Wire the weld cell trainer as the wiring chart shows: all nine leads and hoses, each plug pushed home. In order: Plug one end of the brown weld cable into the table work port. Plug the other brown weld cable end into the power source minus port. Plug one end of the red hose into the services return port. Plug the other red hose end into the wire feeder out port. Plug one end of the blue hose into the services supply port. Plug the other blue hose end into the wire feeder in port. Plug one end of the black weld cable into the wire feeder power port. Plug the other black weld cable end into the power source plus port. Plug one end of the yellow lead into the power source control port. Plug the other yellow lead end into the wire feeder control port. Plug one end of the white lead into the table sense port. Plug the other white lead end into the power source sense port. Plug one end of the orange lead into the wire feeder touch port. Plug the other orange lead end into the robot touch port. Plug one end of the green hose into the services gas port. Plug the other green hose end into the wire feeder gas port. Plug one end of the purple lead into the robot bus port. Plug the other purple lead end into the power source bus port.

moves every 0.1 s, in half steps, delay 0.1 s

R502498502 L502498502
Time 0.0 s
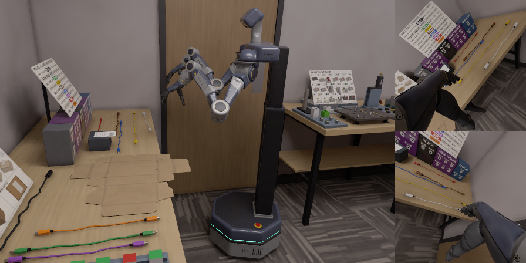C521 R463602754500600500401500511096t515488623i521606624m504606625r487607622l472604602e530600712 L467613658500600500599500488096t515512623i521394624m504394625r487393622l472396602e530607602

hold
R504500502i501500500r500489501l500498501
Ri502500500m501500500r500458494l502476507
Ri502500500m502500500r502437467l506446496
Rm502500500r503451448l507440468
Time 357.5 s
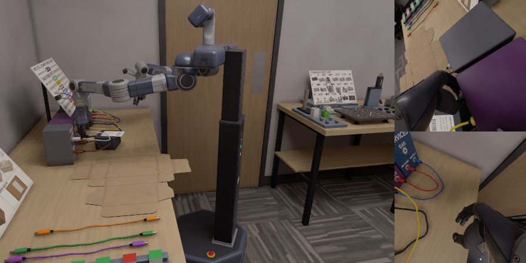C521 R401625704481592465495534594024t514527625i524566625m507566625r490540566l479539560e469586746 L352640607491591541468458585008t512464624i523440626m506442626r490458556l478458551e415576571

L482492499
L486498502
L488500502
L488504500
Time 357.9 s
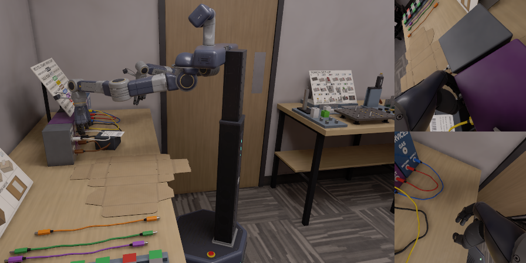C521 R402625704481592465495534594024t514527625i524566625m507566625r490540566l479539560e469586746 L351639607491591541468458585008t513464623i523439626m506442626r490458556l478458551e415576573

L489504498
L491504495
L491502493
L490498491
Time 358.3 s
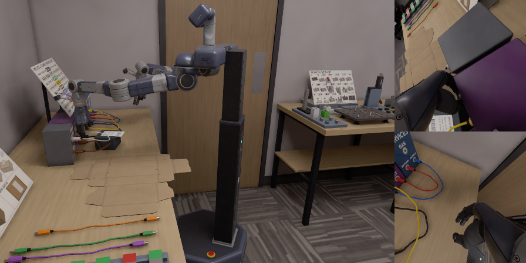C521 R402625704481592465495534594024t514527625i524566625m507566625r490540566l479539560e469586746 L351640607491591541468458585008t512464623i523439626m506442626r490458556l478458551e415576573

L490494491
L491490493
L489494498
L488498500
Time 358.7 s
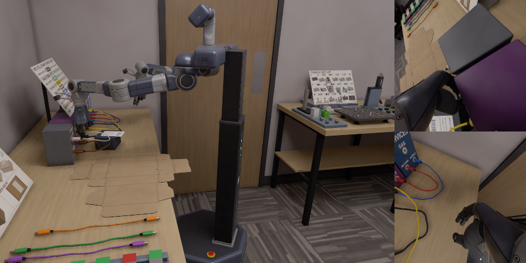C521 R401625704481592465495534594024t514527625i524566625m507566625r490540566l479539560e469586746 L351640606491591541468458585008t512464623i523440626m506442626r490458556l478458551e415576572

L486496500
hold
L494496501
L502498500
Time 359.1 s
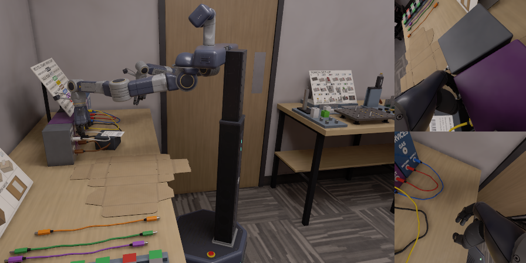C521 R402625704481592465495534594024t514527625i524566625m507566625r490540566l479539560e469586746 L351640606491591541468458585008t512463623i523439626m506442626r490458556l478458551e415576573

L504498499
hold
hold
L504498501
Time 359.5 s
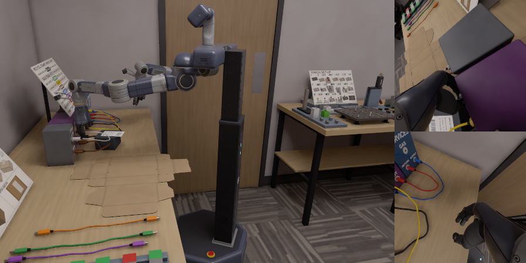C521 R401626704481592465495534594024t514527625i524566625m507566625r490540566l479539560e469586746 L351640606490591541468458585008t512464623i523440626m506442626r490458556l478458551e415576571

L507498503r500499500
Lt504486495i499509497m499508496r500500502l501501501
Lt502499499i500501498m500499498r500502506l501503503
Lt502507500i500495499m500492499r500502508l501502505
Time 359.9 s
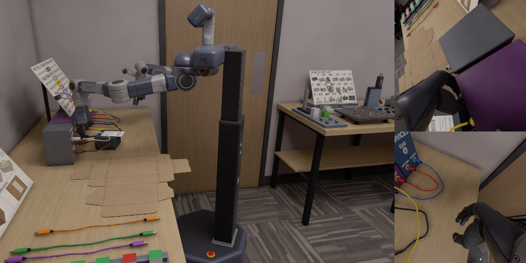C521 R401626704481592466495534594024t514527625i524566625m507566625r490540566l479539560e469586746 L351640607490591541469458585008t513464624i524440626m506442626r490457556l478458551e416577570

Lt502509501i500494500m500492500
Lt501509501m500493501r500500504l500500502
Lt500504500i500498500m500498500l500500502
Lr500500502
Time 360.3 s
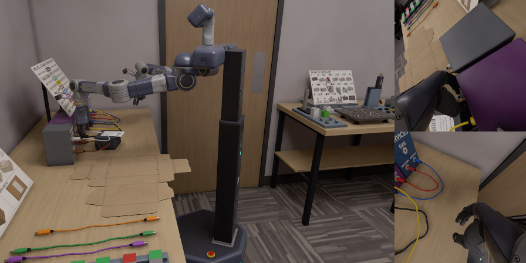C521 R401625704481592465495534594024t514527625i524566625m507566625r490540566l479539560e469586746 L352640607490591541469458585024t515472624i524434626m506434625r490459564l479460556e416577570

Lt500499500l500500502
hold
L504494499l500500501
L505486495
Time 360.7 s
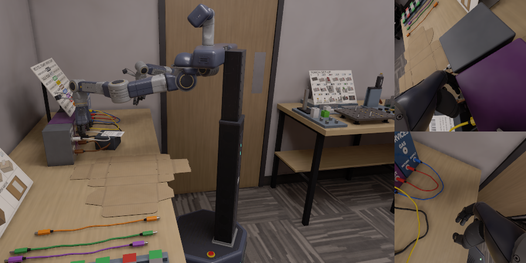C521 R401625704481592465495534594024t514527625i524566625m507566625r490540566l479539560e469586746 L352640607490591541469458585024t515473624i524433625m506434625r490459566l478460559e416577570

L509476490l501500501e502484489
L521466492497502505500e504480477
L538458500493506509500e510482464
L561460512489510516500e515486457
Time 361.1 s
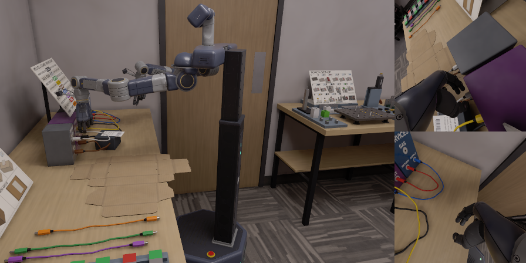C521 R401626704481592465495534594024t514527625i524566625m507566625r490540566l479539560e469586746 L355634606488591540471459586024t515473624i524433625m506434625r490459566l479461559e417574566

L575464524485512521500e516484461
L571472525487512520500
L554480521490510516500
L535488514493506509500
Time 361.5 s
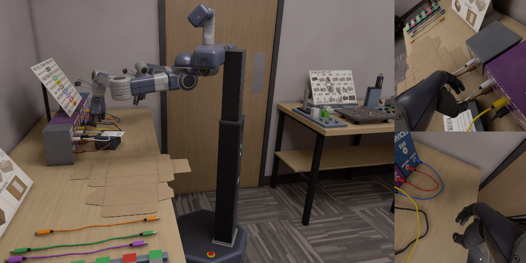C521 R401625704481592465495534594024t514527625i524566625m507566625r490540566l479539560e469586746 L369627610477592533484464592024t515473624i524433625m506434625r490459566l479460559e420571557

L517494507497504505500
L509498505
hold
L504498501500500500500
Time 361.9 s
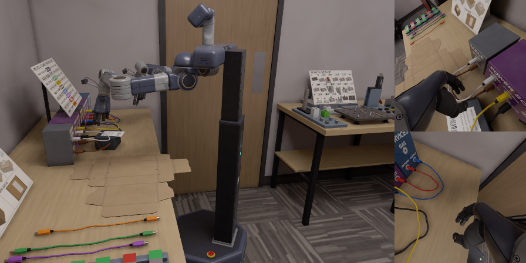C521 R401626704481592465495534594024t514527625i524566625m507566625r490540566l479539560e469586746 L372626611475592531488465593024t515473624i524433625m506434625r490459566l479460559e421570556

hold
hold
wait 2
B500502503
B499509512
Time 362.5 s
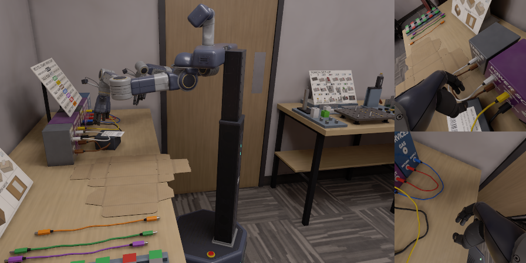C521 R401625704481592465495534594024t514527625i524566625m507566625r490540566l479539560e469586746 L372626611475592531488465593024t515473624i524433625m506434625r490459566l479460559e421570556

B498519526
L501500492500500500500 B497529540
B495538553
B494544562
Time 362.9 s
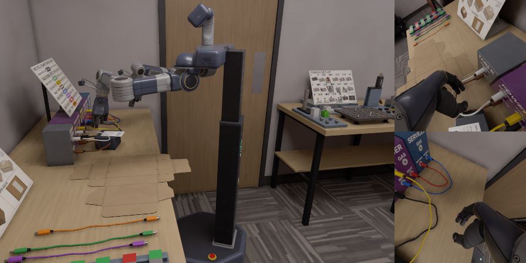C521 R395626689484592463488535593024t514527625i524566625m507566625r490540566l479539560e460586734 L373626594473592528481466592024t515473624i524433625m506434625r490459566l479460559e426570541

B493548568
B492550571
B492551571
B493548568
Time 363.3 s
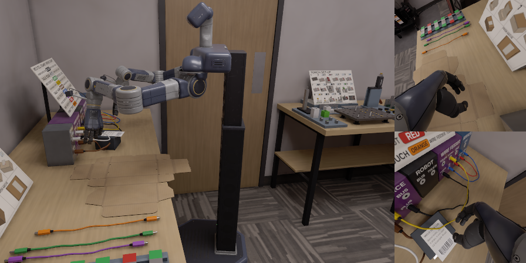C521 R385626640491592462470534589024t514527625i524566625m507566625r490540566l479539560e439586699 L382626543468592522462466586024t515473624i524433625m506434625r490459566l479460559e444570503

B494543561
B495536551
B496528539
B498518526
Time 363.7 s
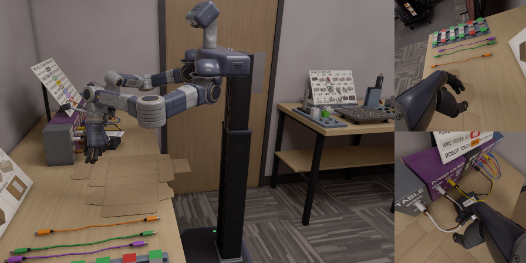C521 R385625594499592461453534582024t514527625i524566625m507566625r490540566l479539560e426586663 L400626498464592517447465577024t515473624i524433625m506434625r490459566l479460559e468570472

B499507512
hold
hold
hold
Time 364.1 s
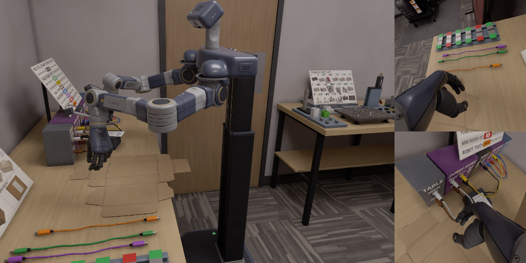C521 R386625583501592461450534579024t514527625i524566625m507566625r490540566l479539560e424586654 L406626489463592514443466575024t515473624i524433625m506434625r490459566l479460559e475570465

hold
hold
hold
hold
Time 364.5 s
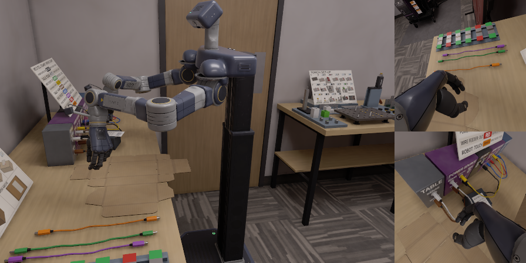C521 R386625584501592461450534579024t514527625i524566625m507566625r490540566l479539560e424586654 L406626489463592514443466575024t515473624i524433625m506434625r490459566l479460559e475570465

hold
hold
L510502495498518499500
L521504489497538497500
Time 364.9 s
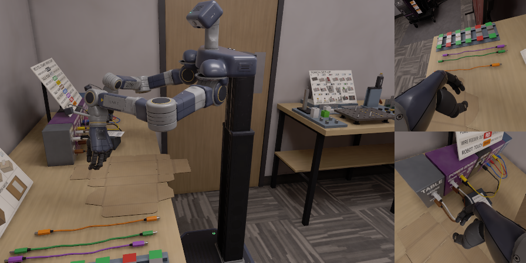C521 R386625584501592461450534579024t514527625i524566625m507566625r490540566l479539560e424586654 L406626489463592514443466575024t515473624i524433625m506434625r490459566l479460559e475570465

L530506483496556494500
L534508483493570495500e555484471
L537510479491578497500e566480471
L539510480489582496500e577488470
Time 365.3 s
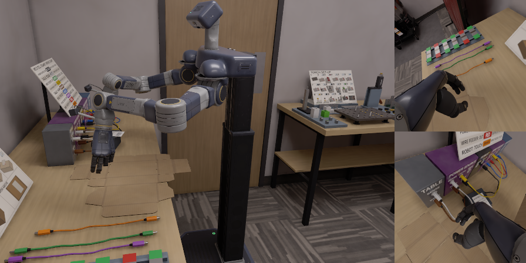C521 R386626584500592461450534579024t514527625i524566625m507566625r490540566l479539560e424586654 L411628486474594524477470592024t515473624i524433625m506434625r490459566l479460559e485568460

L541512481488586498500e579490476
L541512481490586498500e584492479
L541510481489584500500e588494485
L542512483489584502500e593498491
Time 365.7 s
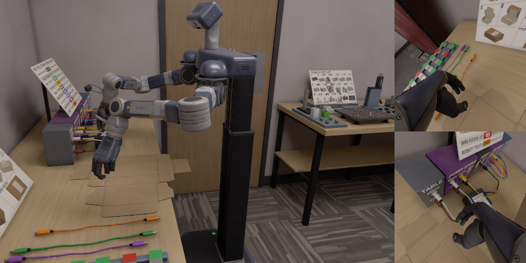C521 R386625584501592461450534579024t514527625i524566625m507566625r490540566l479539560e424586654 L420631481493596527537478590024t515473624i524433625m506434625r490459566l479460559e503566454

L544512484490584505500e592500497
L542512483492584505500e587498502
Re499498497 L538510484494578506500e570488506
Re499502497 L535508485493572508500e557490508
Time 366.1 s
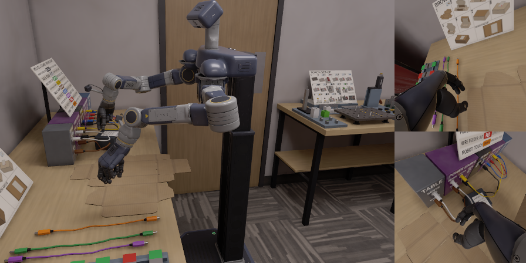C521 R386625584501592461450534579024t514527625i524566625m507566625r490540566l479539560e424586654 L430634477505598520585485551024t515473624i524433625m506434625r490459566l479460559e523565453

L535508487495568509500
L535508487497566508500
L535510487497566508500
L537514486497570509500e530586517
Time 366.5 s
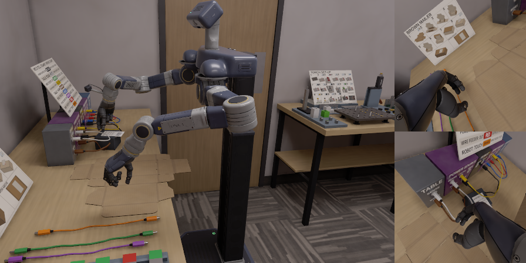C521 R386625584501592461450534579024t514527625i524566625m507566625r490540566l479539560e424586654 L437636473508599513600492503024t515473624i524433625m506434625r490459566l479460559e535566456

L540518485498576510500e518596519
L542530483501580509500
L543542482501584509500
L542552483503584510500
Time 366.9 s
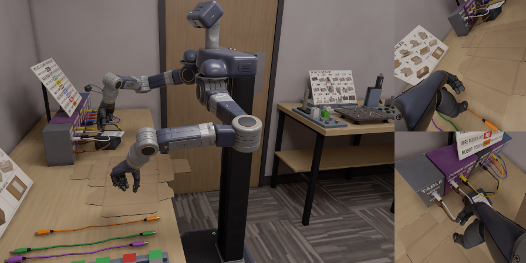C521 R386625584501592461450534579024t514527625i524566625m507566625r490540566l479539560e424586654 L446640469506599508586499450024t515473624i524433625m506434625r490459566l479460559e540584459

L540560485505578508500e453528496
L533552486504564506500e453516494
L523538489503546503500e462510495
L515522495501528503500e474506497
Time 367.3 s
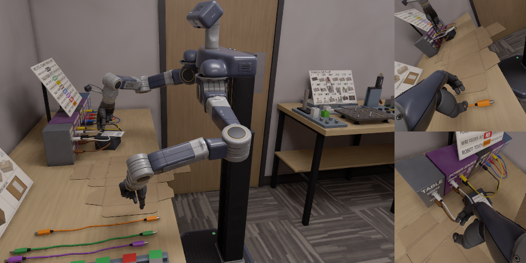C521 R386625584501592461450534579024t514527625i524566625m507566625r490540566l479539560e424586654 L454652466504600509546506411024t515473624i524433625m506434625r490459566l479460559e532591459

L509510499499516502500e484500496
L506504500
hold
hold
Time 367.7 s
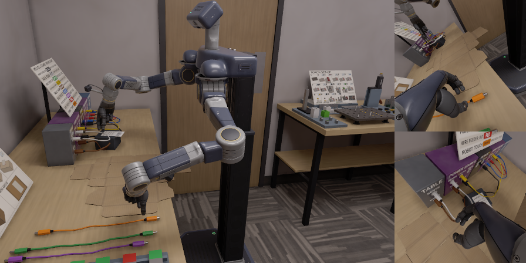C521 R386626584501592461450534579024t514527625i524566625m507566625r490540566l479539560e424586654 L456656465504600509532508406024t515473624i524433625m506434625r490459566l479460559e529592459

hold
L511506504
L522516504501500498500
L528522506
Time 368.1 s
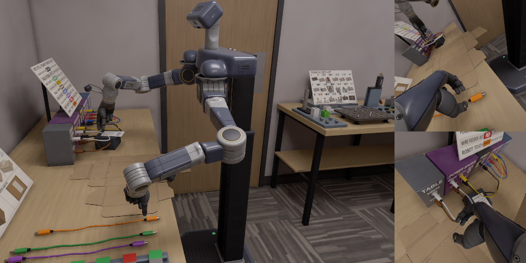C521 R386625584501592461450534579024t514527625i524566625m507566625r490540566l479539560e424586654 L457657465504600509532507406024t515473624i524433625m506434625r490459566l479460559e529592459

L528526506
L519530505
L508532503
L501526503
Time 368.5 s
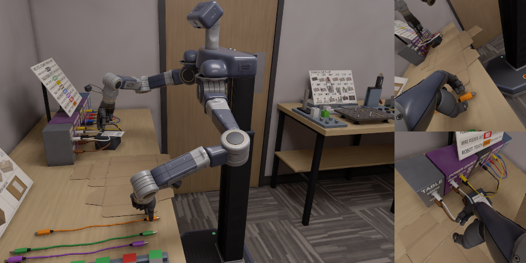C521 R386625584500592461450534579024t514527625i524566625m507566625r490540566l479539560e424586654 L462664465505599510532508406024t515473624i524433625m506434625r490459566l479460559e533595461

L501518503
L501508503
L503506503498500499500
Lt500497500i500504500m500504500
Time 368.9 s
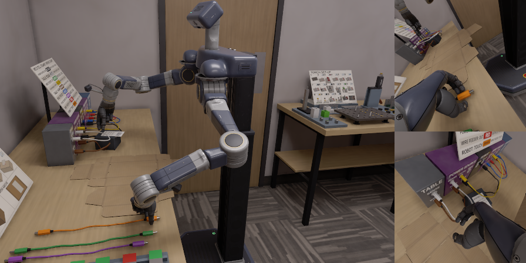C521 R386625584500592461450534579024t514527625i524566625m507566625r490540566l479539560e424586654 L462667465505599509532507406024t515472624i524433625m506434625r490459566l479460559e532597462

hold
L501504503t500497500i500505500m500504500
Lt500497500i500505500m500504500
Lt500496500i500505500m500504500
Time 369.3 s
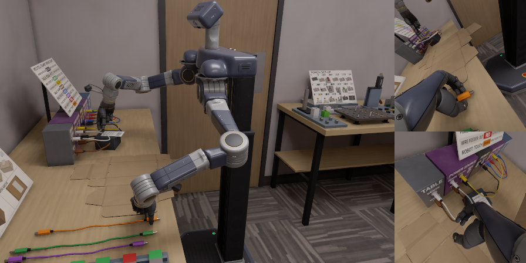C521 R386625584501592461450534579024t514527625i524566625m507566625r490540566l479539560e424586654 L462667465505600508532506406018t515471624i524438625m506438625r490459566l479460559e532597462

Li500505500m500504500
Lt500495500i500505500m500504500
Lt499500500i500505500m500499500
Lt500492498i499503499m500502499r500500499
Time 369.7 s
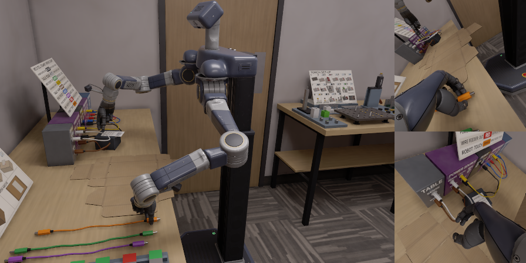C521 R386625584501592461450534579024t514527625i524566625m507566625r490540566l479539560e424586654 L462666465505600508532506406013t515471625i524443626m506441625r490459566l479460559e532597462

Lt501484495i498505497m499506497r500500497l500500497
Lt502477493i498508496m499509496
Lt502479493r500500497
Li498509496r500500497l501500498
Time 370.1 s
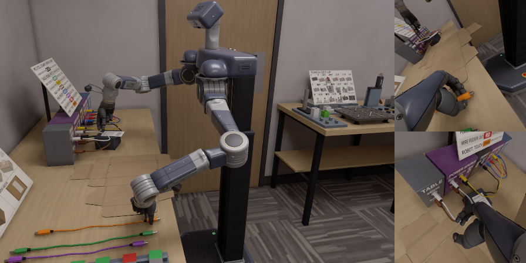C521 R386625584501592461450534579024t514527625i524566625m507566625r490540566l479539560e424586654 L462667465505600508532506406011t515469624i524444625m506442625r490460564l479460557e532597462

Ll501499498
Lr500500497l501499498
Li498510497l500500498
Lr500499497l500500498
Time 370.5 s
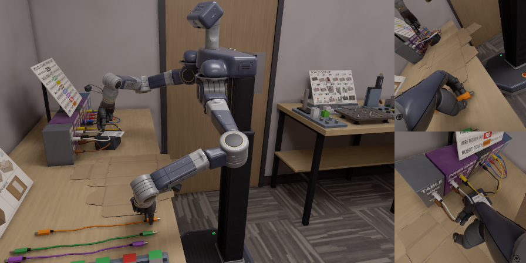C521 R386625584500592461450534579024t514527625i524566625m507566625r490540566l479539560e424586654 L462667465505600508532506406011t515468624i523443625m506442625r490460560l479460554e532597462

hold
Li498510496r500499497l500499498
L502498505e499494497
L504486506
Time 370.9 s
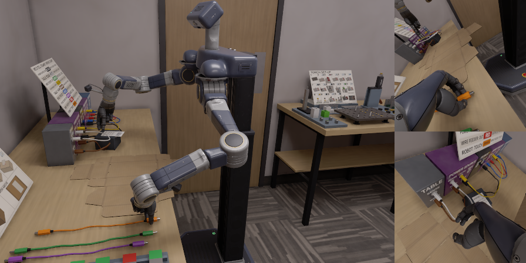C521 R386625584500592461450534579024t514527625i524566625m507566625r490540566l479539560e424586654 L462667465505600508532506406011t515468624i523443625m506442625r490459557l479459552e532597462

L505470510502498501500r500499499l500499499
L505454521500496500500
L501444539501494498500
L491438559501490496500e520480499
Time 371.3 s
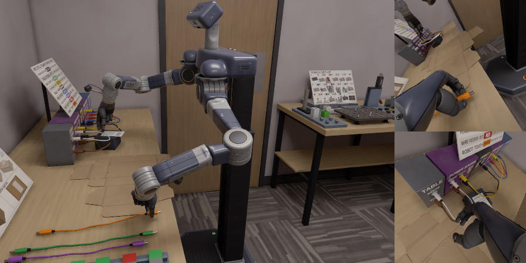C521 R386625584501592461450534579024t514527625i524566625m507566625r490540566l479539560e424586654 L463660468505599509534506406010t515468624i523443625m506442625r490458556l478458551e535594462

L483436577501486496500e516480497
L478436590503484497500e510484497
L475436597504482495500e502484494
L474436601504480495500e490484492
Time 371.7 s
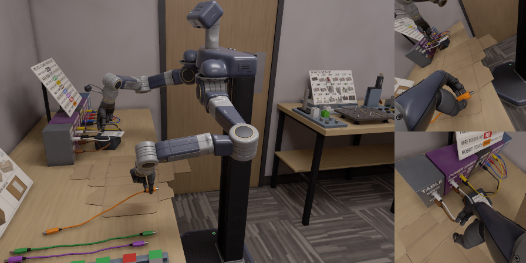C521 R386625584501592461450534579024t514527625i524566625m507566625r490540566l479539560e424586654 L458646485507599511544507411010t515468624i523443625m506442625r490458556l478458551e539590461

L474436601504482495500e483482488
L475434599504482495500t501481493r499499500e471480485
L475434599504480495500e459476483
L476436600504480495500e452470480
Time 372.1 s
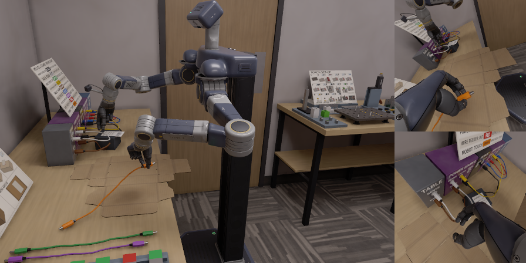C521 R386625584501592461450534579024t514527625i524566625m507566625r490540566l479539560e424586654 L452631507510598514557506418010t515468624i523443625m506442625r490457556l478458551e535586459

L477438598505482498500e443466481
L477440592505482498500
L480448578503484497500
L486460563503488497500
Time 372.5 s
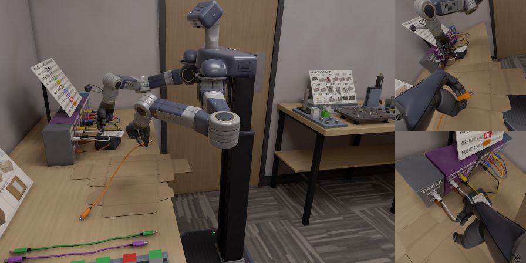C521 R386625584501592461450534579024t514527625i524566625m507566625r490540566l479539560e424586654 L447618528511598518567506426010t515468624i523443625m506442625r490457556l478458551e523578454

L491474542504492499500
L498488518
hold
L504500499500500500500
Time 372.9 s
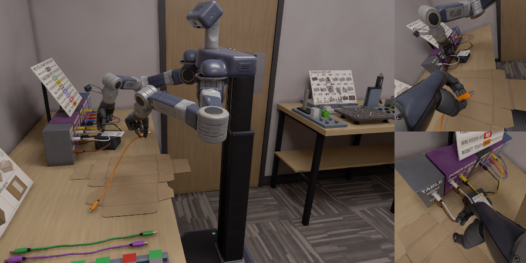C521 R386625584501592461450534579024t514527625i524566625m507566625r490540566l479539560e424586654 L445613535511597520571507430010t515468624i523443625m506442625r490457556l478458551e514574454

L502500501
hold
hold
hold
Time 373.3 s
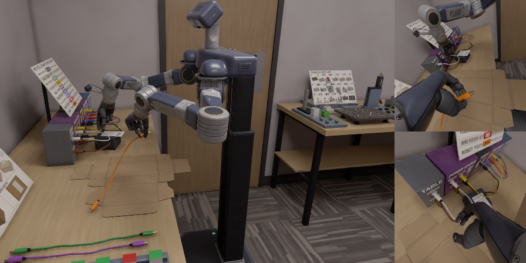C521 R386625584501592461450534579024t514527625i524566625m507566625r490540566l479539560e424586654 L445613535511597520571507430010t515468624i523443625m506442625r490457556l478458551e514574454

hold
B500498497
B500489486
B499476470
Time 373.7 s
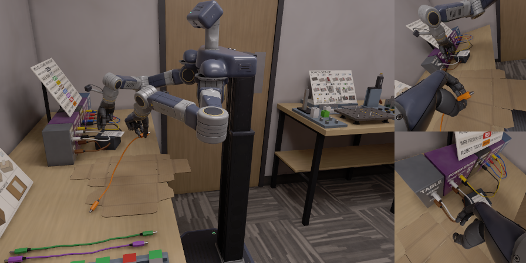C521 R386625585500592461450534580024t514527625i524566625m507566625r490540566l479539560e424586654 L445614536511597521570507429010t515468624i523443625m506442625r490457556l478458551e514574454

B497464455
B496455443
B496449435
B496447432
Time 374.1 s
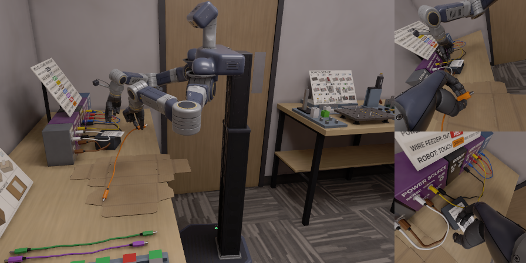C521 R385626623494592461463534586024t514527625i524566625m507566625r490540566l479539560e433586681 L436614566514597519559507419010t515468624i523443625m506442625r490457556l478458551e495573471

B495449435
B496455442
Lt500481494 B497463452
B498474465
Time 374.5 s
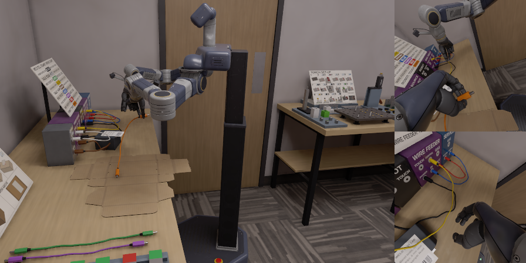C521 R393625671487592462480535592024t514527625i524566625m507566625r490540566l479539560e451586719 L433613605517597515543507410010t515468624i523443625m506442625r490457556l478458551e472574500

B499486482
B503494491
B510491484
B519482467
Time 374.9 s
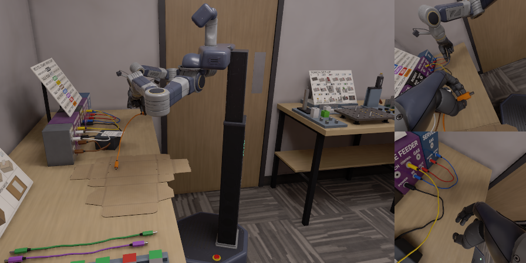C521 R397625683485592464485534593024t514527625i524566625m507566625r490540566l479539560e459586732 L432613615518597514537507407011t514468624i523444625m506442625r490457556l478458551e464574512

B528472452
B534465441
B537461434
B537460433
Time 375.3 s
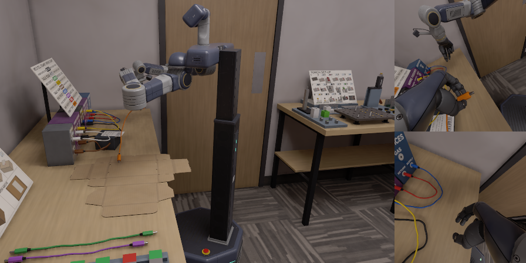C521 R396626718480592466500534594024t514527625i524566625m507566625r490540566l479539560e466586753 L421614645520597512522507403010t513468624i523444625m506442625r490457556l478458551e439573535

B535463437
Lt503481494 B531468444
B525475455
B516483471
